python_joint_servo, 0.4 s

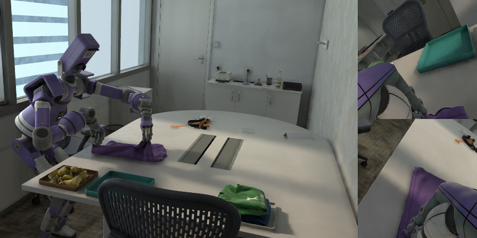R joints 66 48 -48 140 65 -81 -6, 328 -75 67, -2 -11 -99, 20 97 -12, 0, tips 13 45 125, 23 51 126, 3 47 125, -13 47 122. L joints 110 20 -78 73 84 -47 -11, 637 -60 133, 9 -15 -98, -50 85 -18, 0, tips 14 -39 125, 21 -50 125, 4 -48 125, -12 -47 122. Torso joints 334. Base. Camera 1359 -1879 782, -27 93 -26, 95 29 6
right.servo_j([1.146, 0.839, -0.834, 2.441, 1.135, -1.419, -0.096])
right.gripper.move(0.000)
right.move_thumb(0.013, 0.045, 0.125)
right.move_index(0.023, 0.051, 0.126)
right.move_middle(0.003, 0.047, 0.125)
right.move_ring(-0.013, 0.047, 0.122)
left.servo_j([1.915, 0.349, -1.358, 1.274, 1.474, -0.821, -0.200])
left.gripper.move(0.000)
left.move_thumb(0.014, -0.039, 0.125)
left.move_index(0.021, -0.050, 0.125)
left.move_middle(0.004, -0.048, 0.125)
left.move_ring(-0.012, -0.047, 0.122)
torso.move(0.334)
base.move(0.000, 0.000, 0.000)

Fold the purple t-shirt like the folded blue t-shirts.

right.servo_j([1.149, 0.831, -0.838, 2.440, 1.131, -1.423, -0.091])
right.move_thumb(0.019, 0.074, 0.111)
right.move_index(0.018, 0.030, 0.116)
right.move_middle(0.005, 0.038, 0.120)
left.servo_j([1.914, 0.354, -1.355, 1.274, 1.478, -0.824, -0.206])
left.move_thumb(0.018, -0.069, 0.111)
left.move_index(0.019, -0.031, 0.117)
left.move_middle(0.005, -0.040, 0.120)
